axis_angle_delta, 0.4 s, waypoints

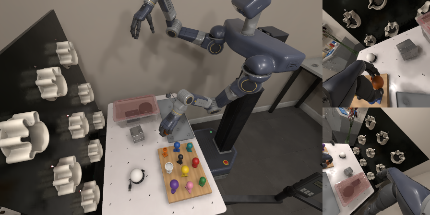R 552 -151 571, 0 0 -100, 85 52 0, 96, tips 15 -12 123, 21 106 124, 4 106 125, -13 107 122, -28 104 102. L 503 222 151, -1 0 -100, -87 -50 1, 34, tips 15 -21 124, 24 -70 125, 6 -70 125, -10 -43 57, -21 -42 52. Base. Camera 605 750 881, -10 -70 -70, -99 17 -3

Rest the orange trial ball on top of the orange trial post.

right position: 0.0 0.1 0.0; thumb: 0.0 0.0 0.0
left position: 2.6 7.1 -1.8; rotation: 0.50 -0.83 0.24 0.4; gripper: 1.9; thumb: 0.1 -0.9 -0.1; index: -0.1 0.4 -0.1; middle: 0.0 0.2 -0.1; ring: 0.0 0.0 0.0; little: 0.0 0.0 -0.1
base: 0.0 0.0 0.0
